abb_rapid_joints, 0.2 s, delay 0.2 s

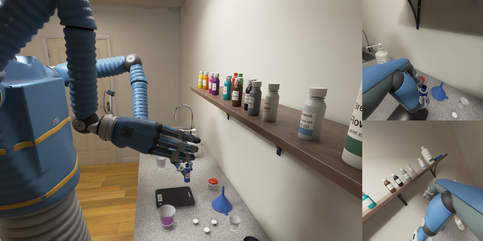R joints 140 -1 7 144 18 80 69, 649 -245 515, 81 43 -41, 50 -86 9, 154, tips 26 -17 196, 37 167 199, 7 168 200, -22 168 194. L joints 105 2 32 103 33 59 14, 744 26 216, 42 -44 -80, -72 -69 0, 15, tips 27 -45 198, 29 -100 200, 11 -72 102, -18 -69 90. Torso joints 604. Camera 553 -909 781, 16 94 -29, 99 -17 0
T_ROB_R: MoveAbsJ [140.0,-1.3,7.3,144.4,17.5,79.7,68.8], vmax, fine, tool0;
T_ROB_R: g_MoveTo 153.6;
T_ROB_R: Set_thumb [26.3,-17.2,196.4];
T_ROB_R: Set_index [37.1,167.0,198.5];
T_ROB_R: Set_middle [7.0,167.8,199.6];
T_ROB_R: Set_ring [-22.1,168.4,193.7];
T_ROB_L: MoveAbsJ [104.8,1.8,32.2,102.7,33.2,59.3,14.2], vmax, fine, tool0;
T_ROB_L: g_MoveTo 15.3;
T_ROB_L: Set_thumb [27.4,-44.5,197.6];
T_ROB_L: Set_index [28.8,-99.6,200.0];
T_ROB_L: Set_middle [11.3,-71.8,101.7];
T_ROB_L: Set_ring [-18.4,-68.6,89.8];
Set_torso [604.5];

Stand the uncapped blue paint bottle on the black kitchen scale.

T_ROB_R: MoveAbsJ [140.0,-1.3,7.2,144.4,17.2,79.8,68.9], vmax, fine, tool0;
T_ROB_L: MoveAbsJ [93.0,-0.8,29.3,93.1,27.4,60.0,17.6], vmax, fine, tool0;
T_ROB_L: g_MoveTo 0.6;
T_ROB_L: Set_thumb [27.9,-52.5,195.9];
T_ROB_L: Set_index [29.8,-93.0,198.1];
T_ROB_L: Set_middle [11.2,-71.2,102.0];
T_ROB_L: Set_ring [-18.3,-67.8,90.5];
